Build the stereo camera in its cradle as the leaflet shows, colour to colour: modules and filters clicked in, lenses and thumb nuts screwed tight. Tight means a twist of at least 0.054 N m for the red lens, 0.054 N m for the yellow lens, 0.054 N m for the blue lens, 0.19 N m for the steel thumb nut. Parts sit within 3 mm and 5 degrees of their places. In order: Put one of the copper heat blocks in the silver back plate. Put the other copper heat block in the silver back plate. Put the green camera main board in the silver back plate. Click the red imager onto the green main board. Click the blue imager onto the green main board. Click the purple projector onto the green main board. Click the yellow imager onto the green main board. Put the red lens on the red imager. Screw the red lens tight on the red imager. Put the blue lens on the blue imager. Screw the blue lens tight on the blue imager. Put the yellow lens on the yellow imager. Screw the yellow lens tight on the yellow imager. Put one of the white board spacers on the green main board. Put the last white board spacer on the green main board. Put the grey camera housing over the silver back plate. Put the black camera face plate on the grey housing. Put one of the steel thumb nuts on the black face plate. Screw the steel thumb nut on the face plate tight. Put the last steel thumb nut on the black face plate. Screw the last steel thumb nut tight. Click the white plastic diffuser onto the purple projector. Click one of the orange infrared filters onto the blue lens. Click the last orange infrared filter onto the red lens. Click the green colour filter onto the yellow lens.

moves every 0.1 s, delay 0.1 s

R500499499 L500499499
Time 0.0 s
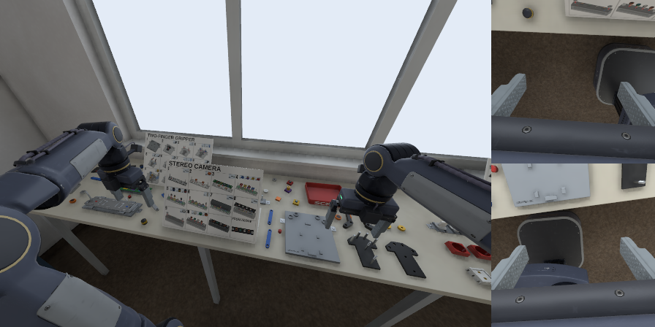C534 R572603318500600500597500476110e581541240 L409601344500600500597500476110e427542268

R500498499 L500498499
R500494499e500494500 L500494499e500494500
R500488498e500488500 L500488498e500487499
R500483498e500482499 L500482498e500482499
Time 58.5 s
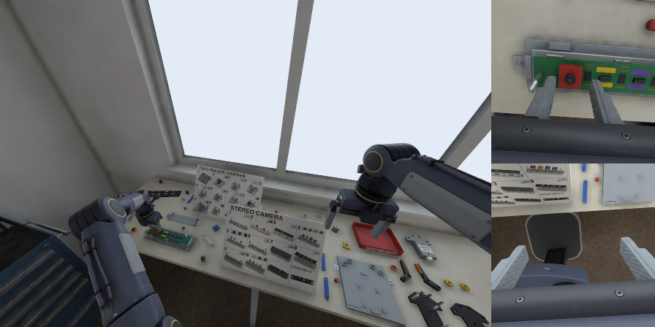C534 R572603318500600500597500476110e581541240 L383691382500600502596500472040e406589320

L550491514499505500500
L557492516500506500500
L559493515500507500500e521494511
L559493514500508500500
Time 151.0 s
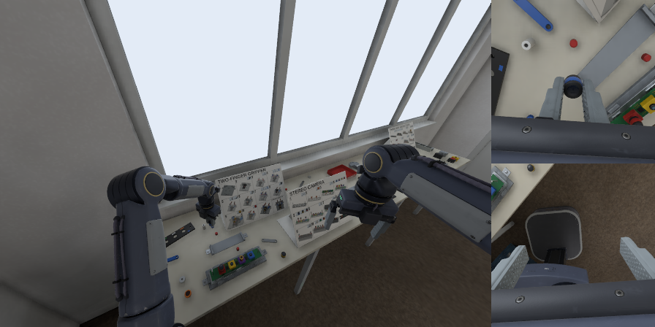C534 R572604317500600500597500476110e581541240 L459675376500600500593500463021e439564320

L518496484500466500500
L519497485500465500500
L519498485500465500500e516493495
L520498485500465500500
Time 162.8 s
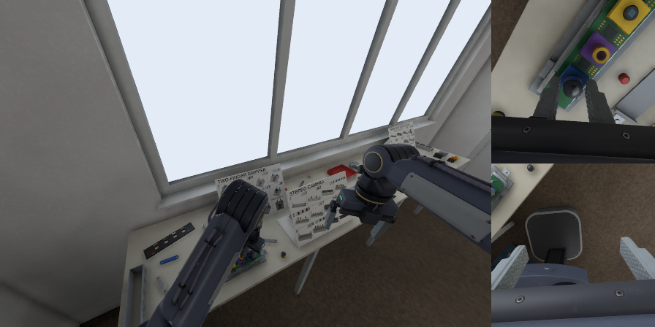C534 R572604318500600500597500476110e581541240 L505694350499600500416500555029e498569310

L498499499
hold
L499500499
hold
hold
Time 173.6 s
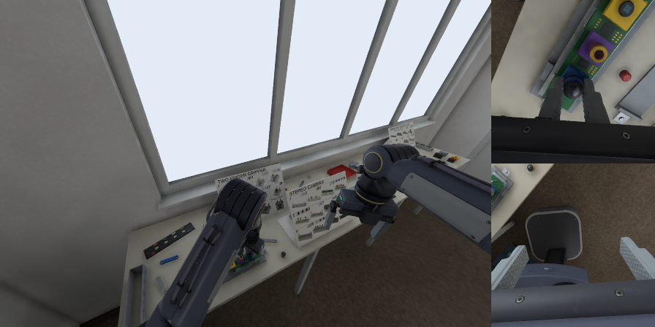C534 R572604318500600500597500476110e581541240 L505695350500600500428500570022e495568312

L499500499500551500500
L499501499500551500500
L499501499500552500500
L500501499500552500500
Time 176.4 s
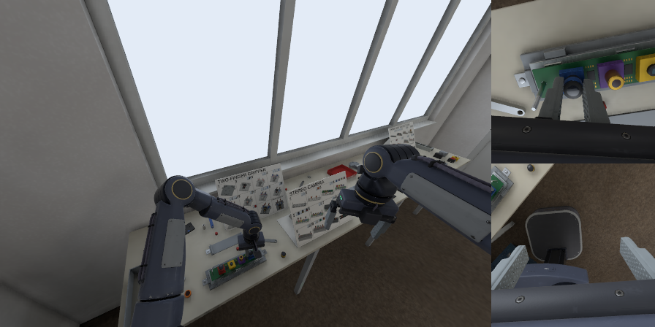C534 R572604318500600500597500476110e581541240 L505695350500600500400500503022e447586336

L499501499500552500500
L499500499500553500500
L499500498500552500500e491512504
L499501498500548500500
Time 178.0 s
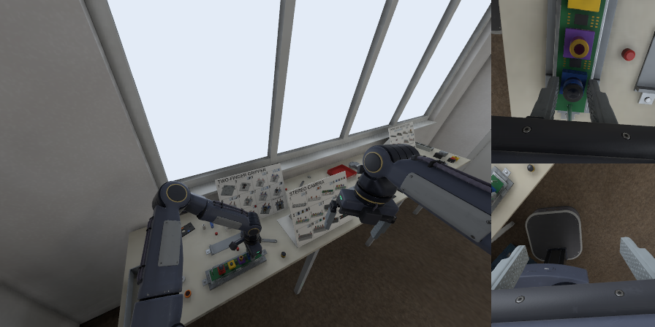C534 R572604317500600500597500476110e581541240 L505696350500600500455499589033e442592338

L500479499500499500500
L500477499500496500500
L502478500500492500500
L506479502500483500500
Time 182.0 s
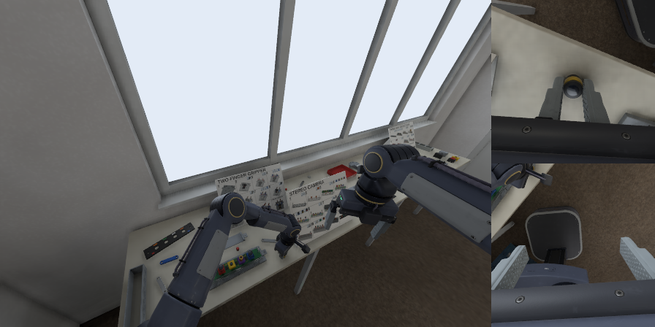C534 R572604317500600500597500476110e581541239 L546706354500600499426499433021e485601336

L500498499
L500490499
L499479500
L499469500
L499465499
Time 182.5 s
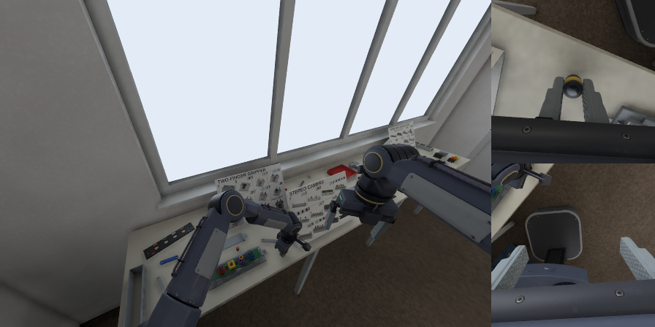C534 R572604317500600500597500476110e581541239 L546698354500600500426500433021e483596335

L499472499
L499480499
L500490499
hold
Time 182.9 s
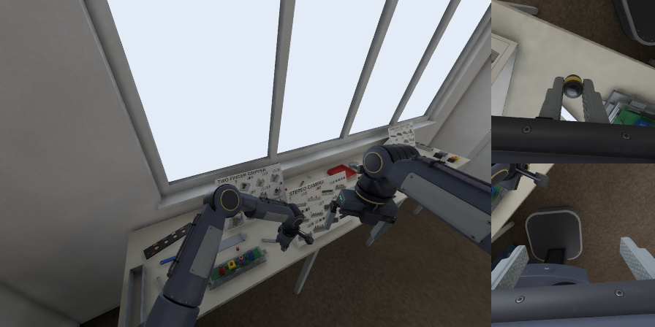C534 R572604317500600500597500476110e581541240 L546689354500600499426499433021e482590333

L499499500
hold
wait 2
L495494498501494499500
L491488496501487499500
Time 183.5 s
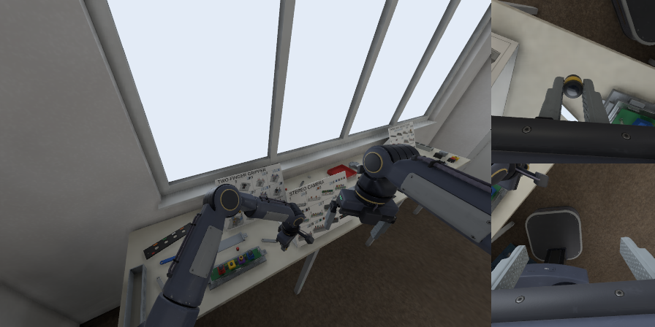C534 R572604317500600500597500476110e581541239 L546689354500600499427499432021e481589333

L486485493500478500500
L482485491499470500500e487482495
L480487491499467500500
L480489492500467500500
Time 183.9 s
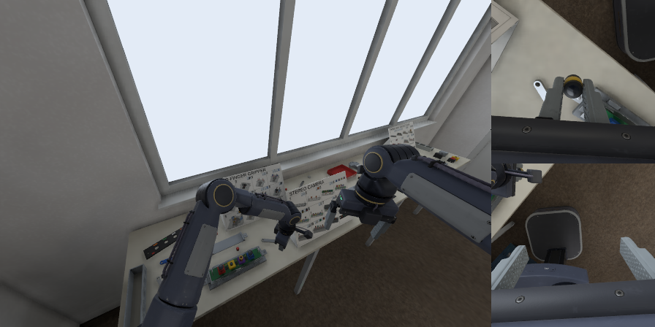C534 R572604317500600500597500476110e581541240 L539683351501600500457500410021e475580331

L481489492500466501500
L482490492499466500500
L481491492500465500500
L481492492500465500500
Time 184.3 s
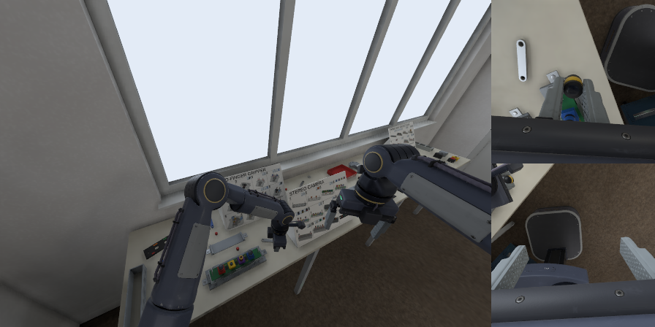C534 R572604317500600500597500476110e581541240 L531678348500600500508500400021e472571325

L483493493500466500500
L483494494500466500500
L484494494500466500500
L484494494499466500500
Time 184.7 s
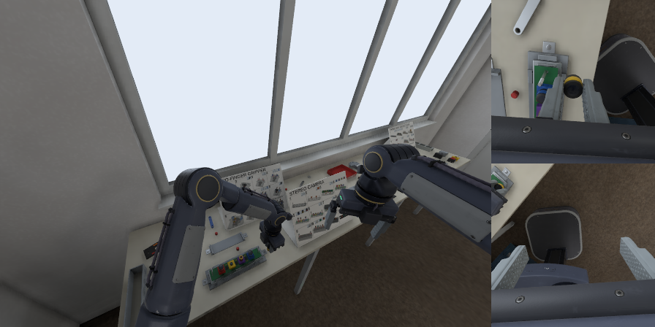C534 R572604318500600500597500476110e581541240 L524676345500600500557500418021e470564320

L484495494499466500500
L484496494500466500500
L484496494500465500500
L485497495500465501500e498491491
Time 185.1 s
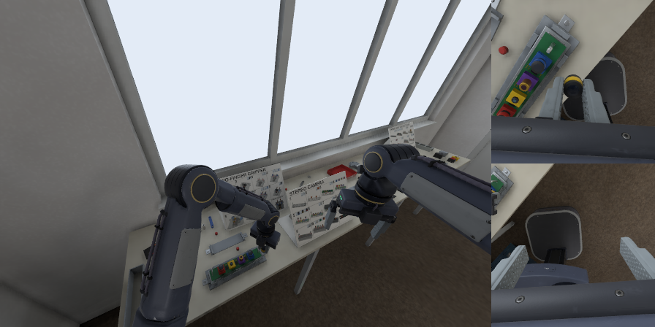C534 R572604318500600500597500476110e581541240 L517674343501600500590500457021e469558315

L485498496500465501500
L485498496500466500500
L486498495500466499500
L486499495500465500500
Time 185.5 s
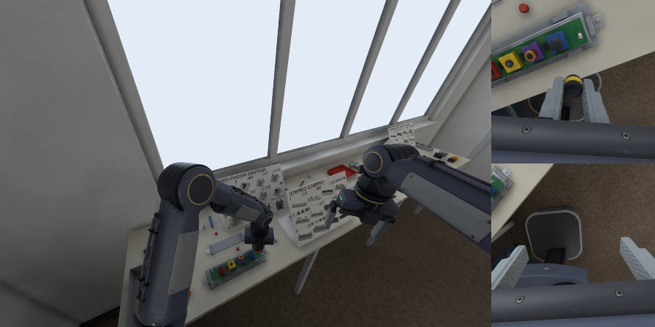C534 R572604318500600500597500476110e581541240 L511673342500600500600500509021e469555310

L486499497500465500500
L486499497500466500500
L485501497500466500500
L486501497500466500500
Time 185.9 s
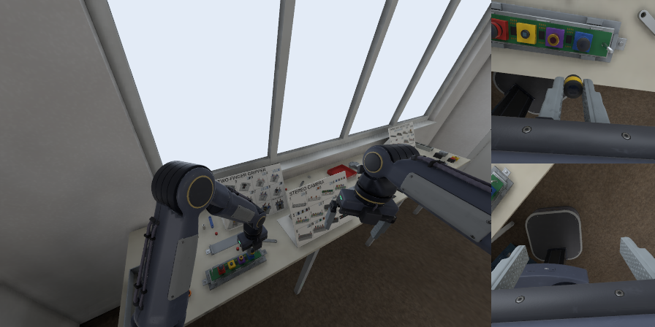C534 R572604318500600500597500476110e581541240 L505673340500600500581500558021e470552306

L487501497500466500500
L486501498500466500500
L486502498500465500500
L487502498500467500500
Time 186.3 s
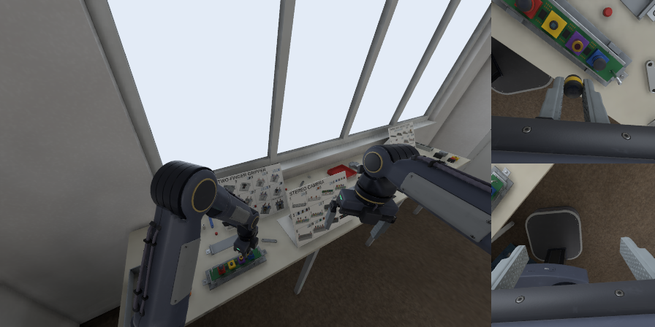C534 R572604318500600500597500476110e581541240 L499674340500600500541500591021e472551304

L486503498500466501500
L486504499500466501500
L486504499501466500500
L486504498501466500500
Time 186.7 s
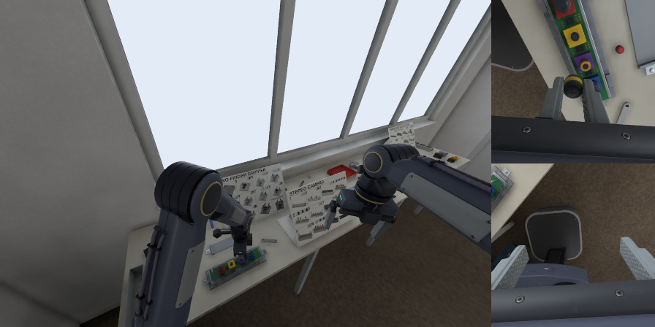C534 R572604318500600500597500476110e581541240 L493676340500600500490500599021e476551302

L486505498500465500500e504502501
L486505499500466500500
L486506500500469500500
L488506499500472500500
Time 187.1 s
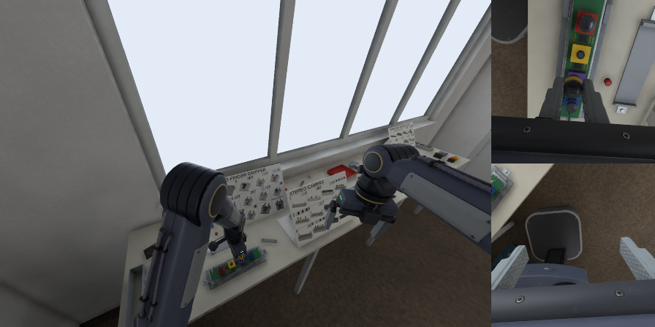C534 R572604318500600500597500476110e581541240 L487678339500600500441500581021e478551302

L491506499500479500500
L494505499500488500500
L497502499500494500500
L499500500
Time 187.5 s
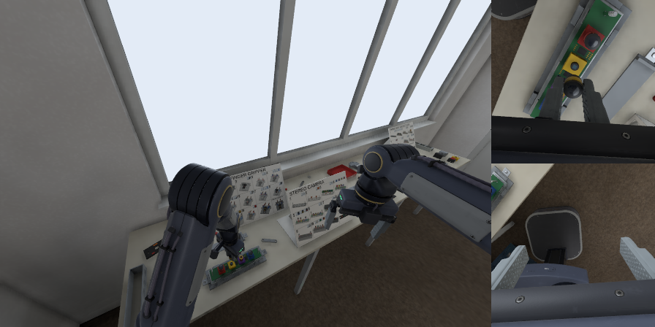C534 R572604318500600500597500476110e581541240 L484681339500600500422500562021e479553303

hold
hold
L499511499
L499522499
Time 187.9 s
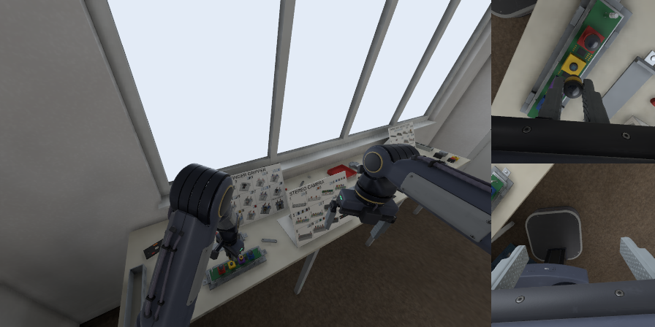C534 R572604318500600500597500476110e581541240 L484683340500600500421500561021e480554305

L499527499
L499524500
L499518500
L500510499
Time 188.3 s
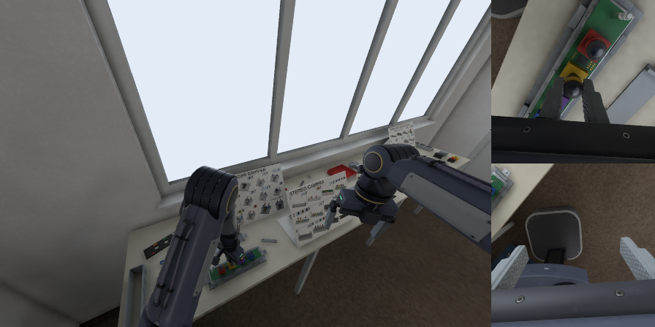C534 R572604318500600500597500476110e581541240 L484693340500600499421500562021e482561313

L500504499
hold
hold
L499500499500522500506
L499500499500544500500
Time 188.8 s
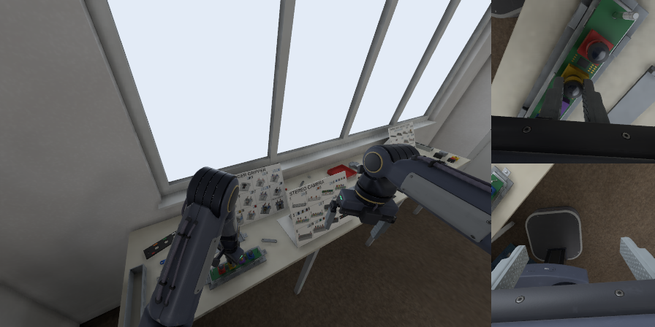C534 R572604318500600500597500476110e581541240 L484694340500600500424500565021e481562314

L499500499500551500500
L499500499500552500500
L499500499500552500500e481501508
L499500499500551500500
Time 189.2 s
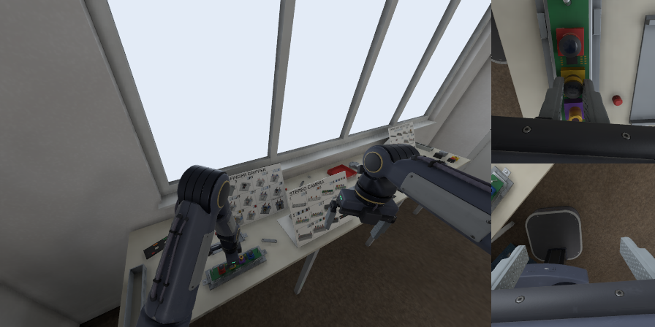C534 R572604318500600500597500476110e581541240 L484694340500600500492500600021e474561317

L499500499500550500500
L500500499500552500500
L500500499500552500500
L500500499500551500500
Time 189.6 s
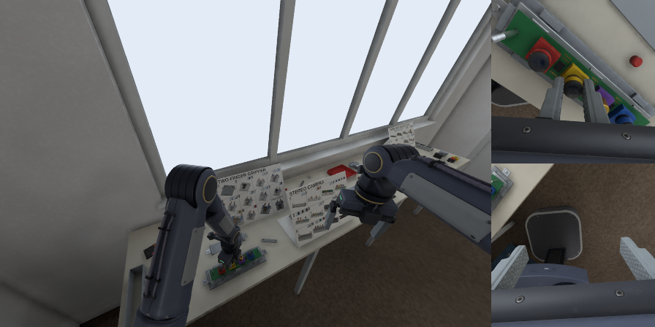C534 R572604318500600500597500476110e581541240 L484694340500600500565500576021e467562319

L500500499500550500500e478505508
L500501499500551500500
L499500499500551500500
L499500499500551500500
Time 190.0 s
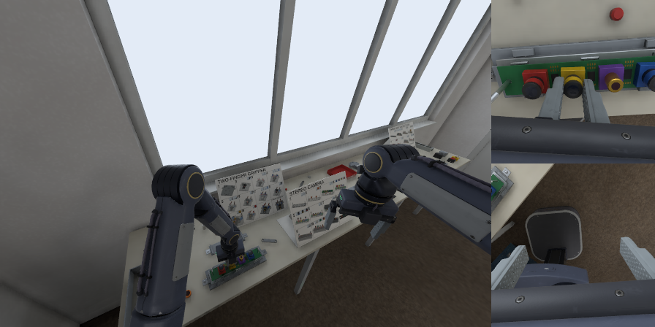C534 R572604318500600500597500476110e581541240 L484694340500600501600500508021e458564322

L500501499499551500500
L500501499499551500500
L500501499500552499500
L500501499500551499500
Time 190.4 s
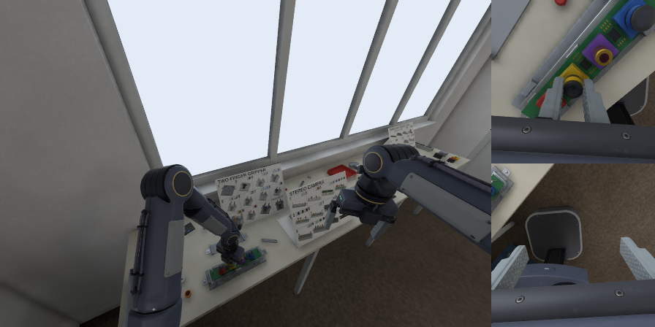C534 R572604318500600500597500476110e581541240 L484694340500600500576500435021e449567324

L500501499500551500500
L500501499500551500500
L500501498500551500500
L500501498500552500500
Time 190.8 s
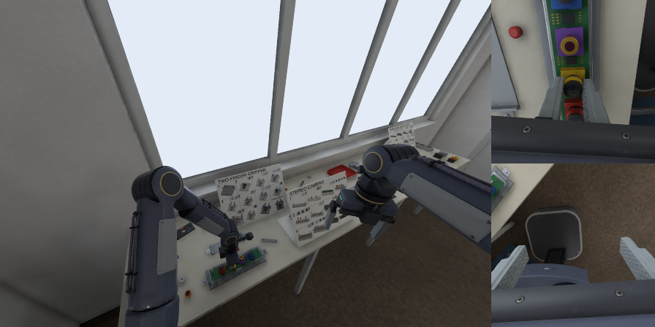C534 R572604318500600500597500476110e581541240 L484694340500600500508500400021e443570326

L500501498500551500500
L499501498500551500500e485512504
L499501498500552500500
L499501498499550500500
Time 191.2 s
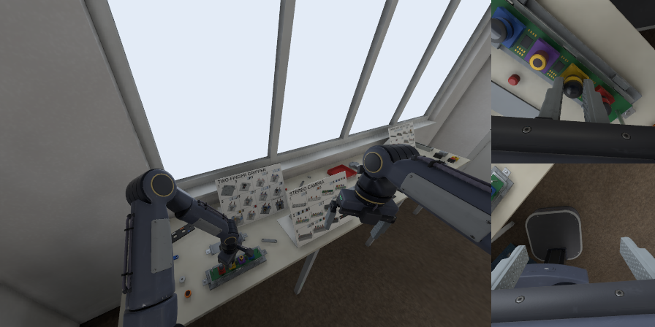C534 R572604318500600500597500476110e581541240 L484694340500600500434500425021e436574327

L500501498499551500500
L500501499500552500500
L500501499500551500500
L500501498500552500500
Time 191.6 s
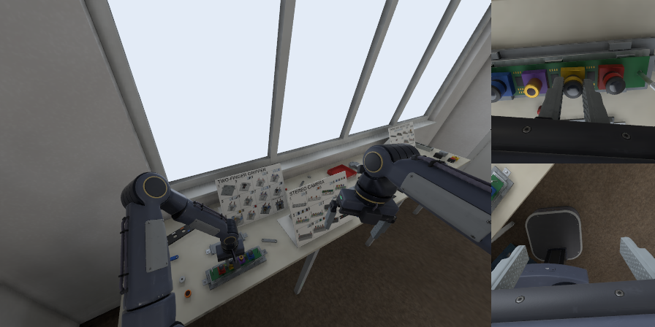C534 R572604318500600500597500476110e581541240 L484694340500600500400500492021e432578328

L500501498500552500500e490510503
L500501498500551500500
L500501498499552500500
L500501498499548500500
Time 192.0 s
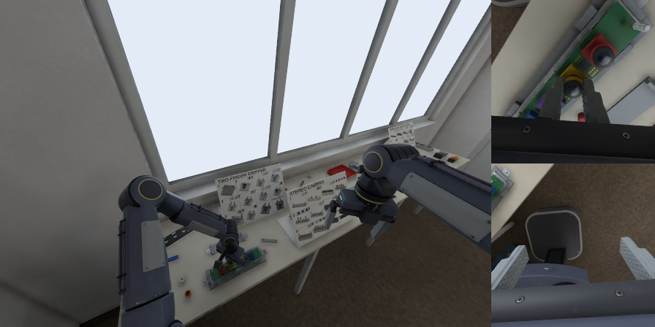C534 R572604318500600500597500476110e581541240 L484694340500600500425499566021e429581329

L500501498500529500500
L500501498500510500500
hold
hold
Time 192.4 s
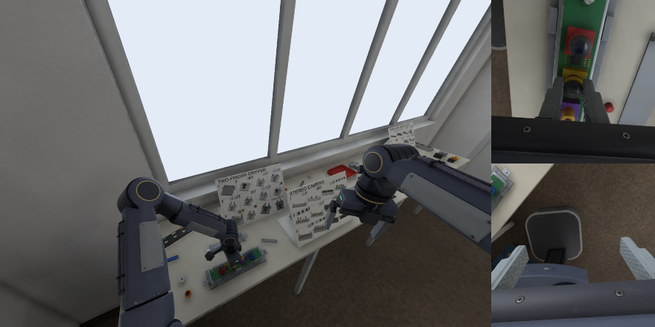C534 R572604318500600500597500476110e581541240 L484694340500600500454499589021e428582329

L499501498500499500515
L499501498500499500508
hold
hold
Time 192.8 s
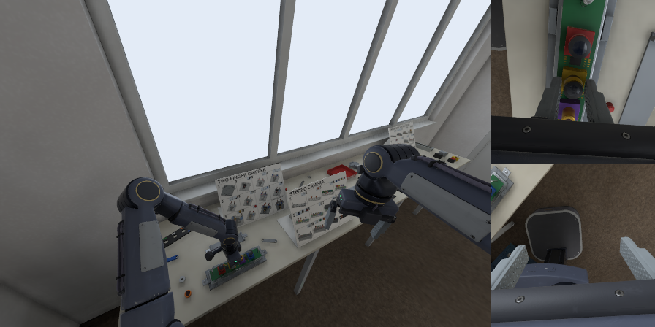C534 R572604318500600500597500476110e581541240 L484695340500600500453499588034e428582329

hold
L501499499
L500499499500496500500
L500499499500478500500
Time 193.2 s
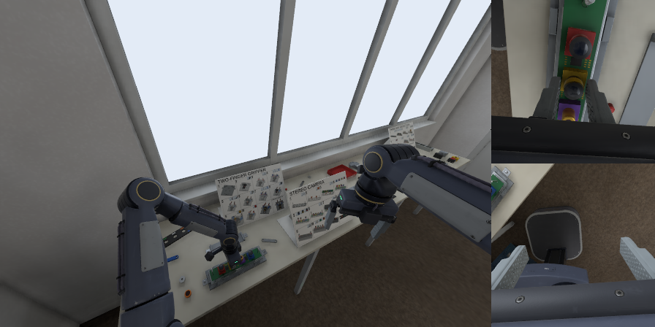C534 R572604318500600500597500476110e581541240 L484695339500600500451500587029e428582329

L500499499500459500500e504497500
L500499500500450500500
L500500499500448500500
L500499499500449500500
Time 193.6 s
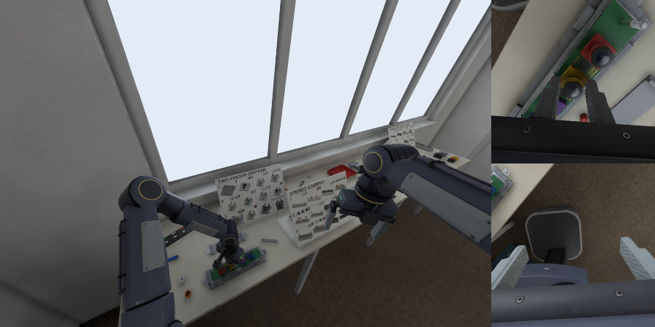C534 R572604318500600500597500476110e581541240 L484695339500600500407500536029e431580329

L500499499500449500500
L500499499500448500500e508494499
L500499499500448500500
L499500499500448500500
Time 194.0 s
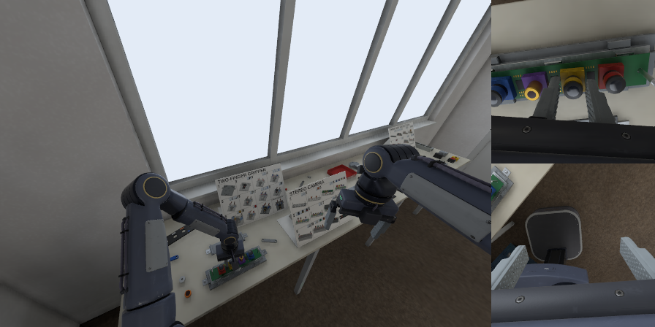C534 R572604318500600500597500476110e581541240 L484695339500600500408500460029e434576328

L500500499500448500500
L500499499500449500500
L500499499500448500500
L500499499500448500500e511494498
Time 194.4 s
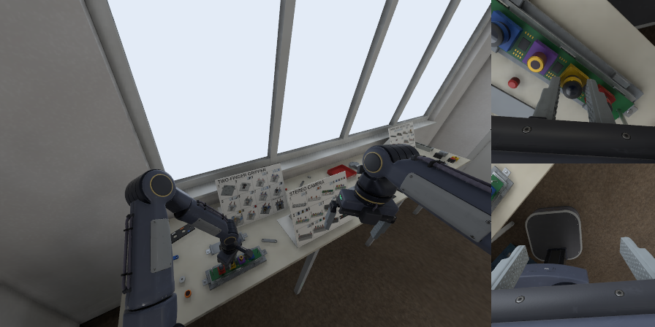C534 R572604318500600500597500476110e581541240 L484695339500600500464500407029e440572327

L500499499500448500500
L500499499500449500500
L500499499500449500500
L500499499500449500500
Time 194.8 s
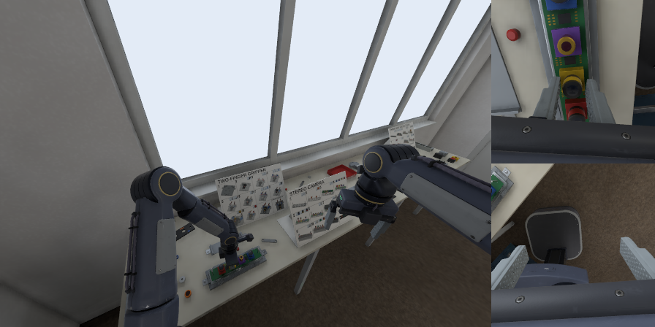C534 R572604318500600500597500476110e581541240 L484695339501600500542500409029e446569325

L500500500500449500500
L500500500500449500500
L500499499500449500500
L500499499500448500500
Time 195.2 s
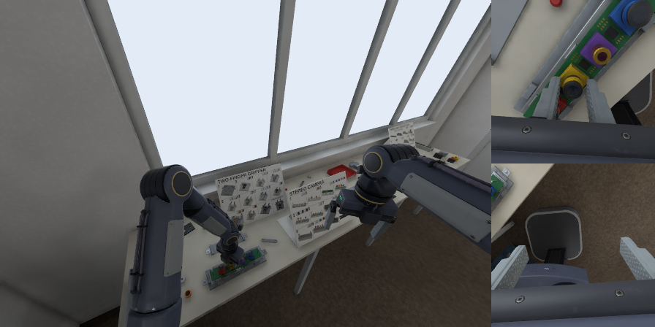C534 R572604318500600500597500476110e581541240 L484695339500600500593500464029e454565323

L499499499500449500500e514496496
L499499499500448500500
L499499499500448500500
L500500499500450500500
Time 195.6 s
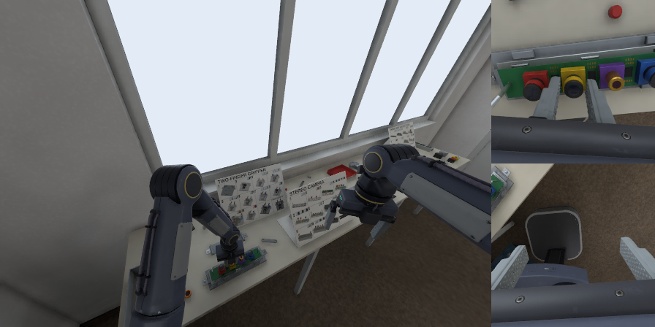C534 R572604318500600500597500476110e581541240 L484694339500600500591500541029e461563321

L500500499500448500500
L500499500500449500500
L500499500500449500500
L500499499500449500500
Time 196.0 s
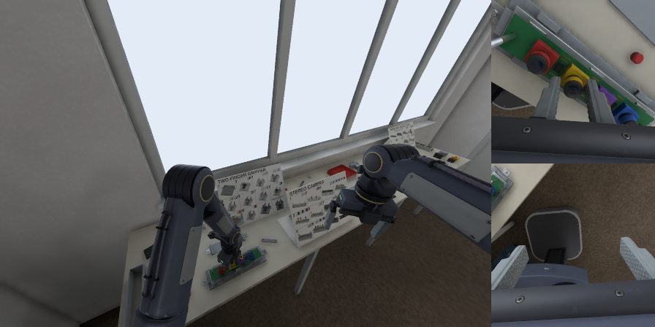C534 R572604318500600500597500476110e581541240 L484695340500600500536500593029e470562318

L499499499501449500500
L499500499501449500500
L500500499500449500500e513501496
L500499499500449500500
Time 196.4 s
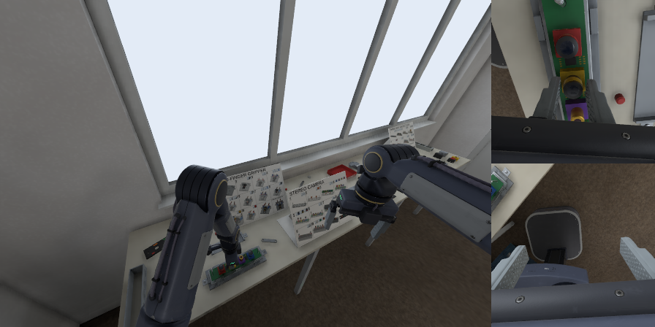C534 R572604318500600500597500476110e581541240 L484694340500600500459500591029e476561316

L499499499500453500500
L499499499500471500500
L500500499501490500500
L500500499
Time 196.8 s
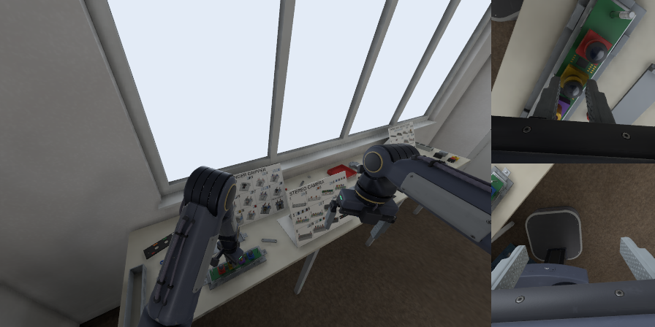C534 R572604318500600500597500476110e581541240 L484694339500600500423500563029e481562314

hold
L499499500500500500496
hold
hold
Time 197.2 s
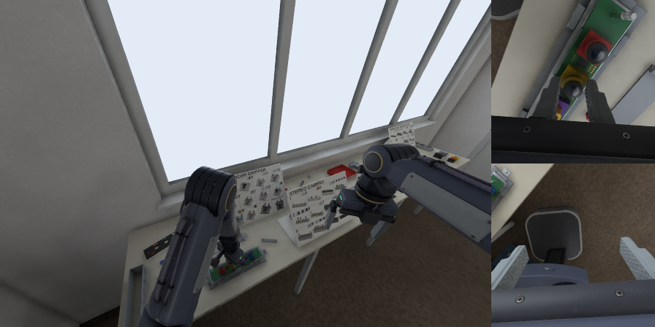C534 R572604318500600500597500476110e581541240 L484694340499600500423499563029e481562314

hold
hold
L500499499500501500496
hold
